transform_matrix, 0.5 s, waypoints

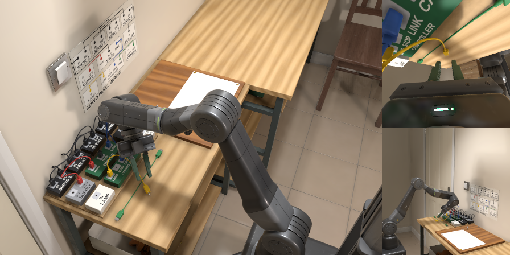R 527 5 56, -48 48 -74, -69 -73 -3, 27. Base. Camera 99 615 1045, 27 -63 -72, -91 -40 1
matrix: 0.548 -0.687 -0.477 0.527 -0.494 -0.726 0.478 0.005 -0.674 -0.026 -0.738 0.056; gripper: 0.027
base: 0.000 0.000 0.000

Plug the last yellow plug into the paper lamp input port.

matrix: 0.437 -0.759 -0.482 0.515 -0.515 -0.651 0.558 0.014 -0.737 0.004 -0.676 0.018
